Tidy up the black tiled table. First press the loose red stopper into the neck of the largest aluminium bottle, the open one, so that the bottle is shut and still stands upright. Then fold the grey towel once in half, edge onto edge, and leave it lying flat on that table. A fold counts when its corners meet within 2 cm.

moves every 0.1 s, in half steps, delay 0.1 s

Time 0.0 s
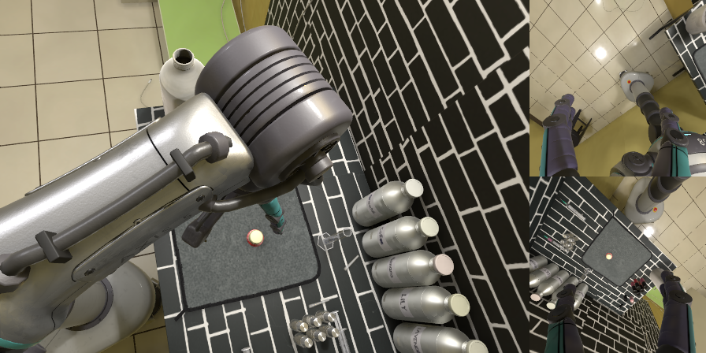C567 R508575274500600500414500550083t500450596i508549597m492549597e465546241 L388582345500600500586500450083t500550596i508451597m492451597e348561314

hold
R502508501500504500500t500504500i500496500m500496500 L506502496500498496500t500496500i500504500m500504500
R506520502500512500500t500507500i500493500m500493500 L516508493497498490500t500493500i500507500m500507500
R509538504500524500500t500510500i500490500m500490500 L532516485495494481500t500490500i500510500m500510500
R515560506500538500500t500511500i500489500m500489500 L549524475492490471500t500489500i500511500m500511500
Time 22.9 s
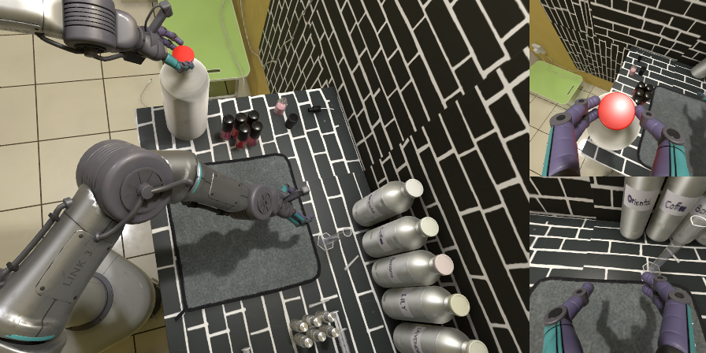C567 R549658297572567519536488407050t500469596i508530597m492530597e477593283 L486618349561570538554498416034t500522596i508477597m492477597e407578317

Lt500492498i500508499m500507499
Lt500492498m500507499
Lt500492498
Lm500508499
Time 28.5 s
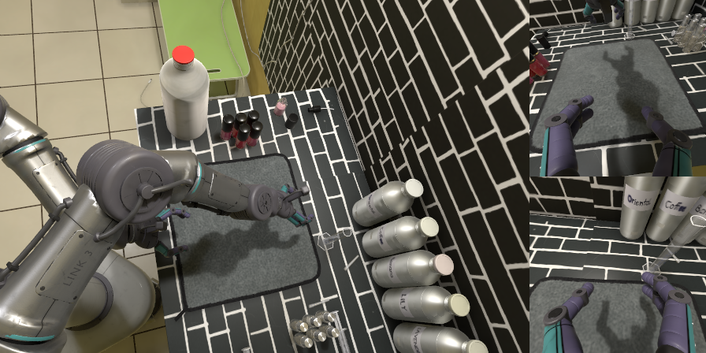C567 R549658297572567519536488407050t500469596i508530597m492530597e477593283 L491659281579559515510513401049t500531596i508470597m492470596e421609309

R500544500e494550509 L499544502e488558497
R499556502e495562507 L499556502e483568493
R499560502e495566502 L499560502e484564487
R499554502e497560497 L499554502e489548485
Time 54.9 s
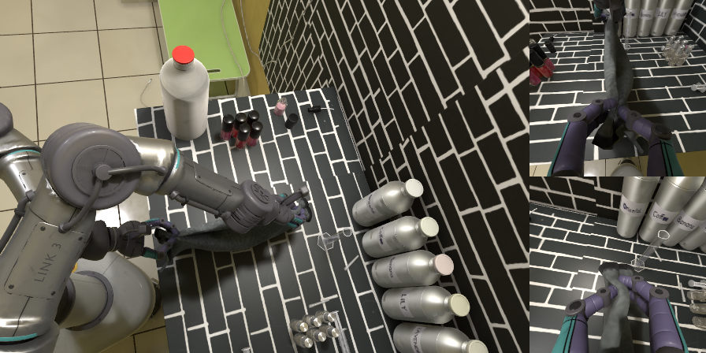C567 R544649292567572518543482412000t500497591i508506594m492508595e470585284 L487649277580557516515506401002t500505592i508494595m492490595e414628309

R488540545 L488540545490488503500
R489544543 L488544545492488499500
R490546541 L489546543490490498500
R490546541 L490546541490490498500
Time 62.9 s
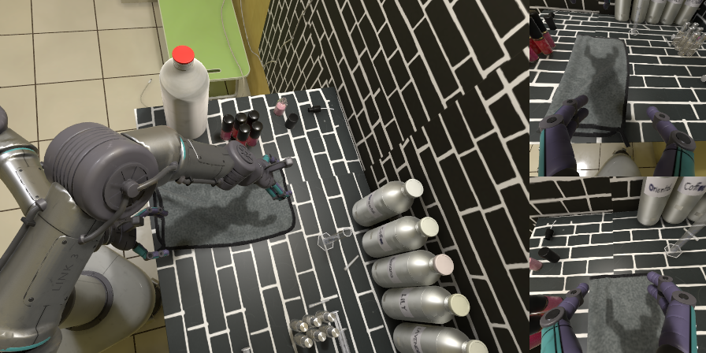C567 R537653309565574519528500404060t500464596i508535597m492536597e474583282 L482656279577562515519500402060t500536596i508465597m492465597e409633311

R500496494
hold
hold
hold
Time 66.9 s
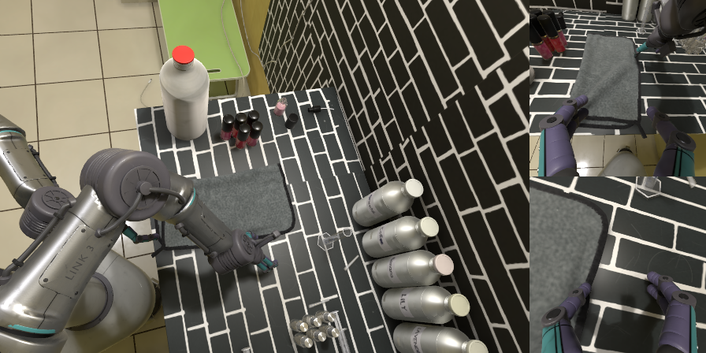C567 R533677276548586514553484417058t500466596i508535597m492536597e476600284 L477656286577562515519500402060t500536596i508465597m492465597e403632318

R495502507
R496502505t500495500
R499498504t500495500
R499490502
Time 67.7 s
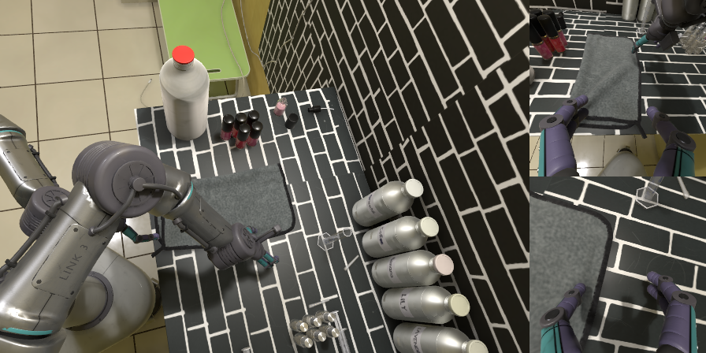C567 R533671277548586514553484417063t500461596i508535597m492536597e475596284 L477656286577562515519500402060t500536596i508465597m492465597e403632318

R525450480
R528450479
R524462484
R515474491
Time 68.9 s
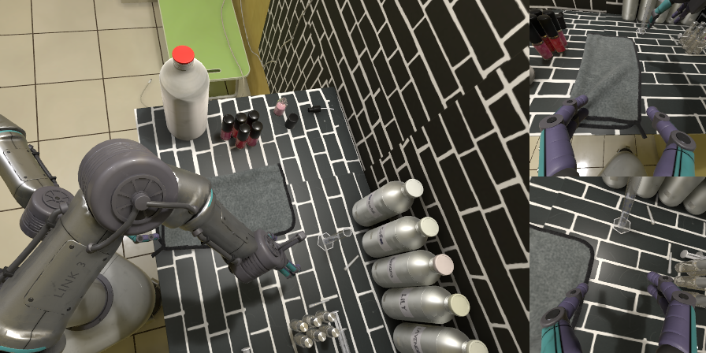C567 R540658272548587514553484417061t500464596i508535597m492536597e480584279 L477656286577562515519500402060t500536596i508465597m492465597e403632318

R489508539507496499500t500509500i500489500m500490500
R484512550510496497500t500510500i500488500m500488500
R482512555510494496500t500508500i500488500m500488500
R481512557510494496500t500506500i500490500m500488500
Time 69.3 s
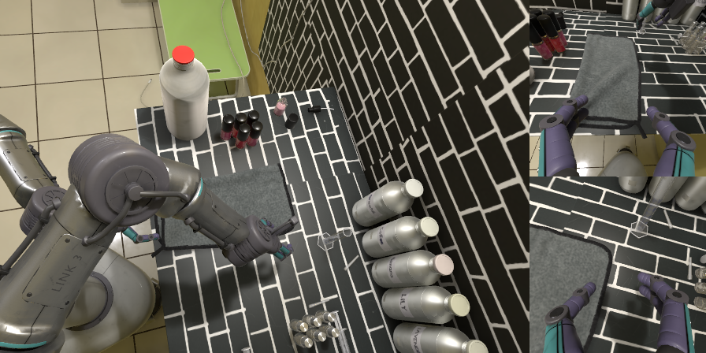C567 R537660282549585520555487418041t500473596i508524597m492525597e477586281 L477656286577562515519500402060t500536596i508465597m492465597e403632318

R481512557508494497500t500505500i500495500m500495500
R483512558510494497500t500505500i500496500m500495500
R483512558510494497500t500505500
R481512557510494497500t500505500
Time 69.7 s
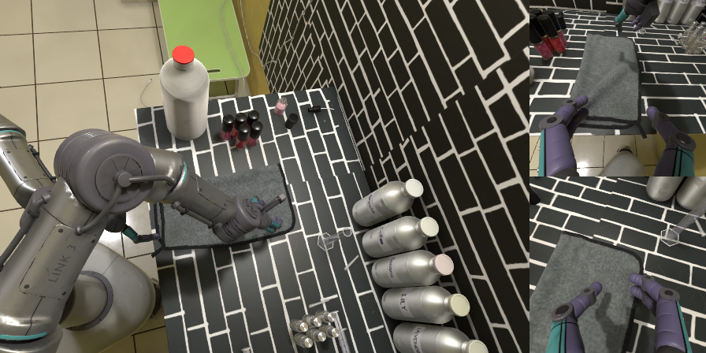C567 R534663293550582527558491419028t500478596i508517597m492518597e472589284 L477656286577562515519500402060t500536596i508465597m492465597e403632318

R480512559510494496500t500505499i500496499m500496499
R483512558510494496500t500515494i500488496m500488496e486514507
R483514553510494497500t500502500i500499500m500499500
R486518546507496499500i500503501m500503501
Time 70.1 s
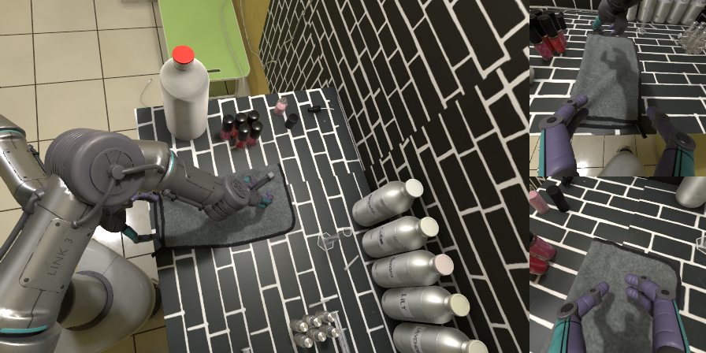C567 R530666307551578536562496422011t500489594i508510595m492510595e469593286 L477656286577562515519500402060t500536596i508465597m492465597e403632318

R490524535505498498500m500506502
R493530523
R495530513
R497528507t500499500
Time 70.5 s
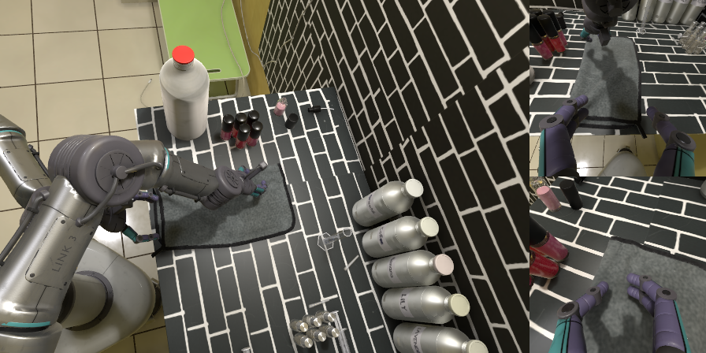C567 R527672314551577539563498423019t500485596i508515597m492515597e467599287 L477656286577562515519500402060t500536596i508465597m492465597e403632318

R499522504
R500516500
R500510500
R500506500
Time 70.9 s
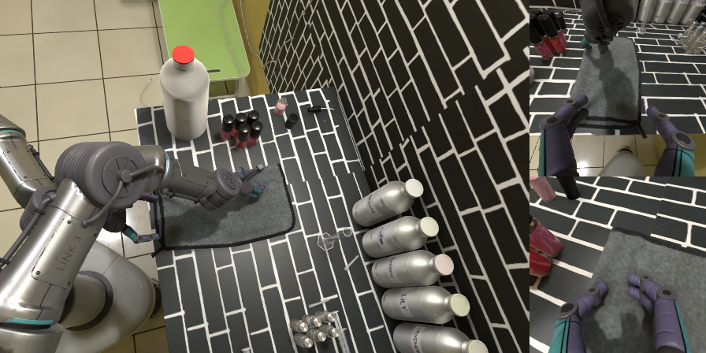C567 R527676315551576539563498422020t500484596i508515597m492515597e468603288 L477656286577562515519500402060t500536596i508465597m492465597e403632318

R499504502
R499504504
R497502507
R494502509
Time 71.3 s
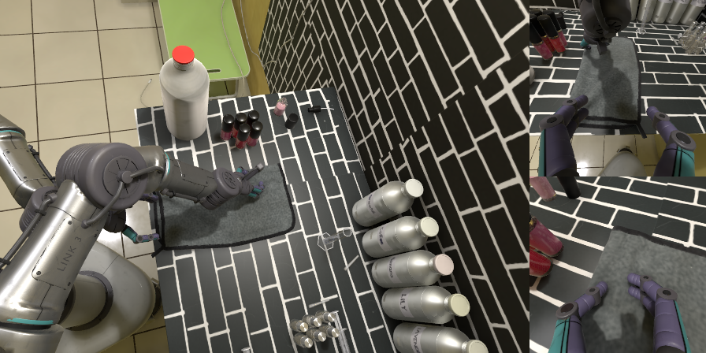C567 R527676315551576539563498422020t500484596i508515597m492516596e468604287 L477656286577562515519500402060t500536596i508465597m492465597e403632318

R494502510
R494502510
R496502511
R496502509
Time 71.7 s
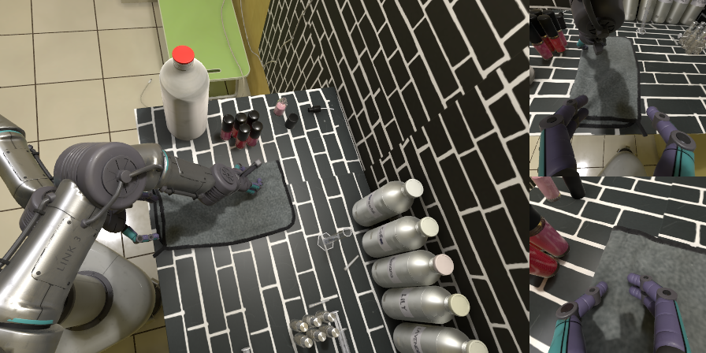C567 R526676317551576539563498422021t500484596i508515597m492516597e467604288 L477656286577562515519500402060t500536596i508465597m492465597e403632318

R497502507
R495502507
Rm500498500
hold
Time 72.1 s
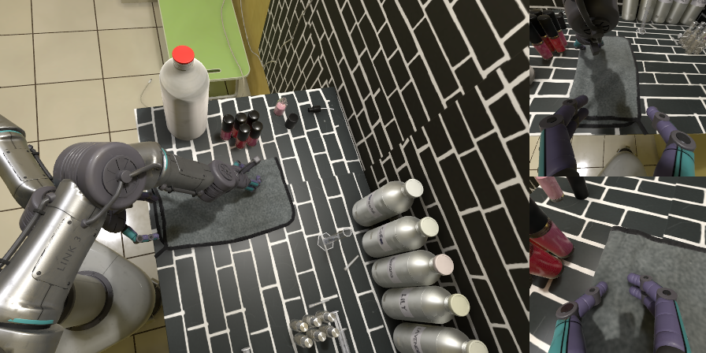C567 R525676319551576539563498422021t500484596i508515597m492517597e467604288 L477656286577562515519500402060t500536596i508465597m492465597e403632318

Rm500497500
hold
hold
R499496502
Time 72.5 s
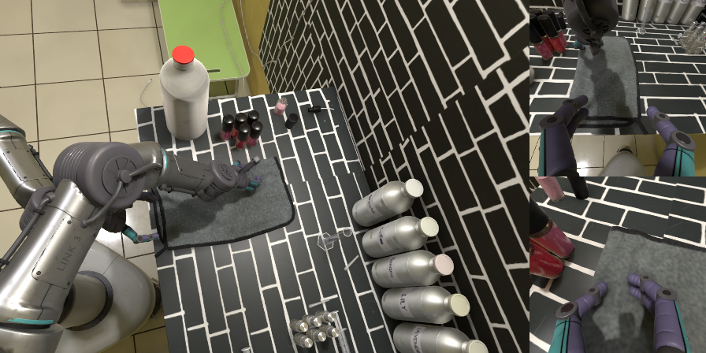C567 R525676319551576539563498422021t500484596i508515597m492516597e467604288 L477656286577562515519500402060t500536596i508465597m492465597e403632318

R500488500t500502500i500498500
R503478493t500505500i500495500m500495500
R505472483502504501500m500495500
R509478463501512503500t500505500i500495500m500495500
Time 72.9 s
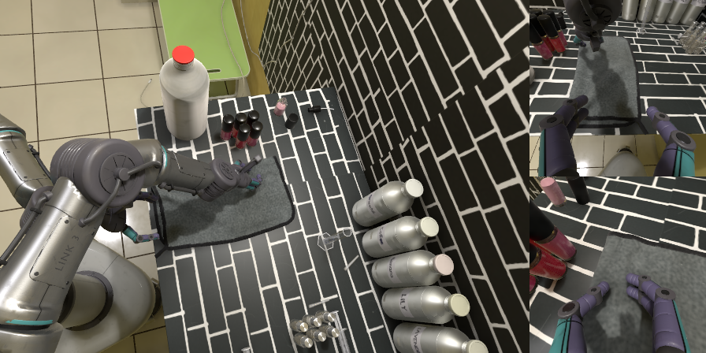C567 R526673318551576539563498422015t500487596i508513597m492513597e467602288 L477656286577562515519500402060t500536596i508465597m492465597e403632318

R514486443500518504500t500509497i500493498m500493498
R516490433502522505500t500523486i500482491m500482491
R517494427503524503500t500502499i500498499m500498499
R518496428503524503500t500494503i500503502m500504502
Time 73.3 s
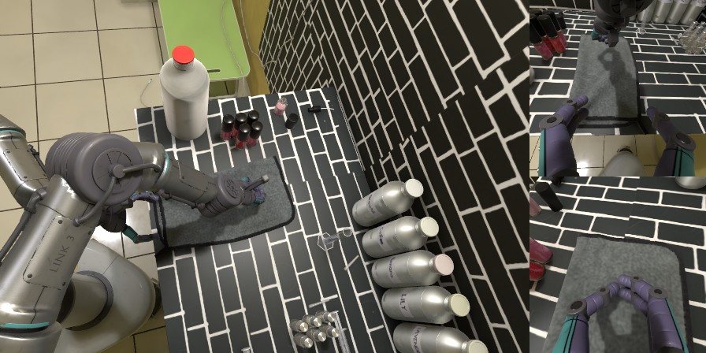C567 R529670305554578533551501414000t500500591i508503594m492503594e467597287 L477656286577562515519500402060t500536596i508465597m492465597e403632318

R518498429500522504500
R516504440500518504500i500504502
R512514453501512503500
R508522469
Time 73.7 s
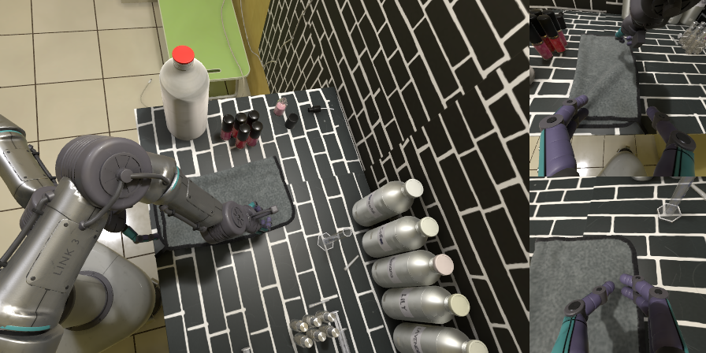C567 R532671291556579526538503408006t500491596i508508597m492508597e470596286 L477656286577562515519500402060t500536596i508465597m492465597e403632318

R503526482
R501524492
R501518496
R500512500
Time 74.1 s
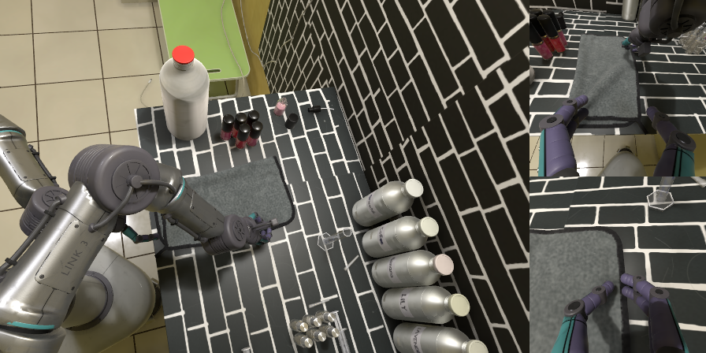C567 R533676288556579525537503407007t500491596i508509597m492509597e472601286 L477656286577562515519500402060t500536596i508465597m492465597e403632318

hold
R497504503
R499504504
R497504507
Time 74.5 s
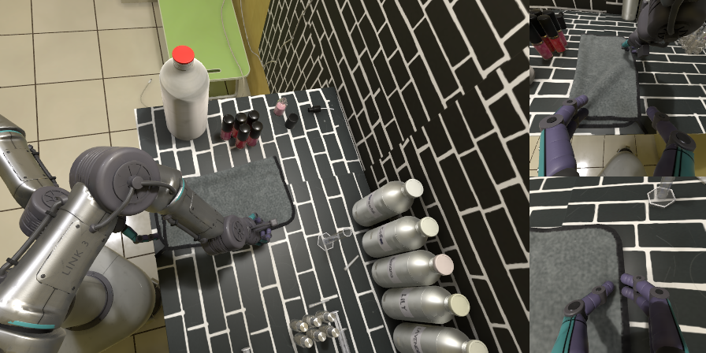C567 R533677288556579525537503407007t500491596i508509597m492508596e472603286 L477656286577562515519500402060t500536596i508465597m492465597e403632318

R494504509
R494504510
R496504511m500501501
R495504513
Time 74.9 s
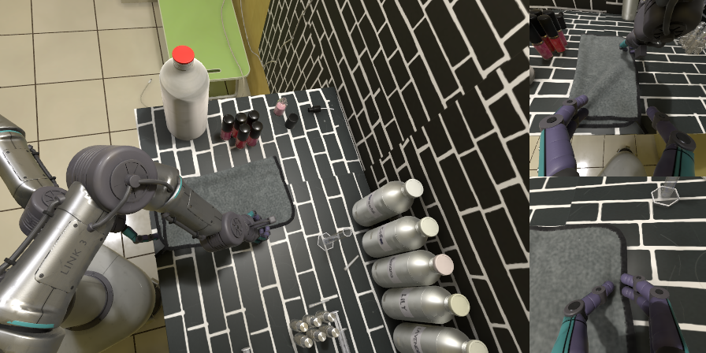C567 R532677289556579525537503407007t500491596i508509597m492509596e471603286 L477656286577562515519500402060t500536596i508465597m492465597e403632318

R496504511m500501502
R496504509
R497504507
Rm500500501
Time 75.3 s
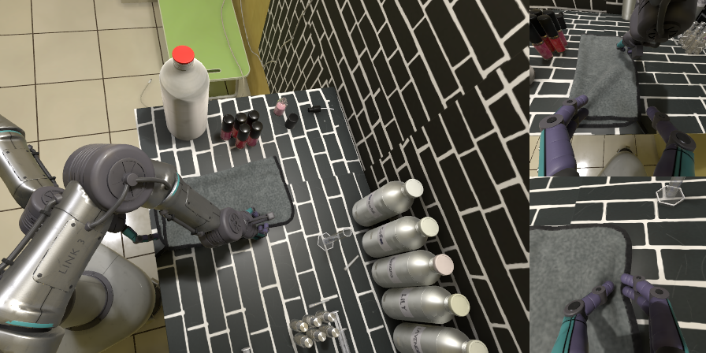C567 R532677291556579525537503407007t500491596i508509597m492510597e470602287 L477656286577562515519500402060t500536596i508465597m492465597e403632318

hold
R499506504
Rm500499501
hold
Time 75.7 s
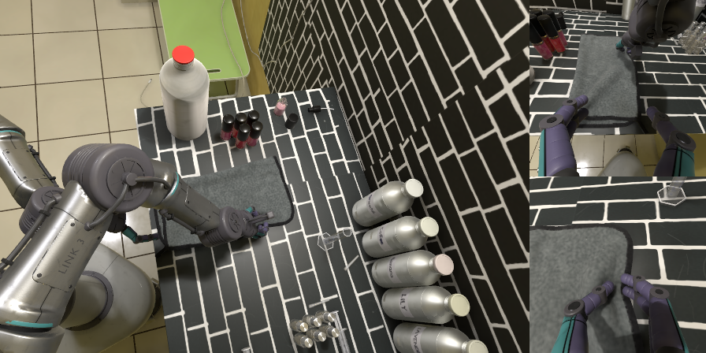C567 R532677291557579525537503407007t500491596i508509597m492510597e470602287 L477656286577562515519500402060t500536596i508465597m492465597e403632318

hold
hold
R496506505496494499500t500497500i500504500m500503501
R494506510490488498500t500498500i500502500m500502501
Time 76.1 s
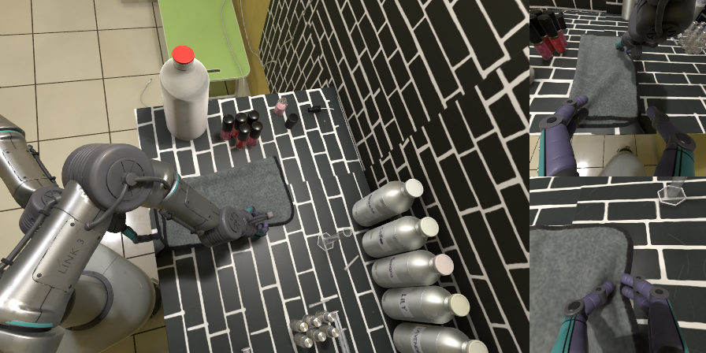C567 R531677291557579525537503407007t500490596i508509597m492509597e470602287 L477656286577562515519500402060t500536596i508465597m492465597e403632318

R495506513t500495500i500505500m500506501
R496506511t500499500i500501500m500503500
R496506511501500503500t500496500i500504500m500505500
R495506513t500498500i500501500m500503500
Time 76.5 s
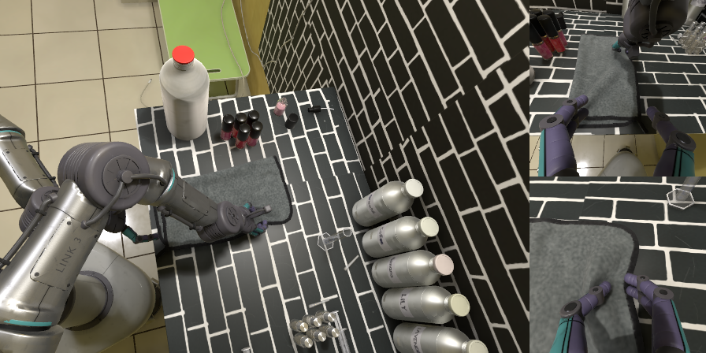C567 R531677293556579524541498409014t500488596i508512597m492514597e469602287 L477656286577562515519500402060t500536596i508465597m492465597e403632318

R495506513501500503500t500493500i500505500m500505500
R496504511t500495500i500502500m500502500
R496504511501500503500t500491500i500505500m500503500
R496504511i500503500
